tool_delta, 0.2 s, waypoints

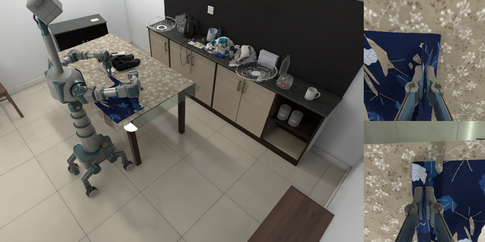R -388 1317 1615, 1 100 0, -71 1 -70, 2. L -694 1318 1927, 0 100 1, 72 -1 70, 2. Base. Camera 2235, 0 71 70, 100 0 0

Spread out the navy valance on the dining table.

R499556503499500500501 L501443503502499500498 B500500500
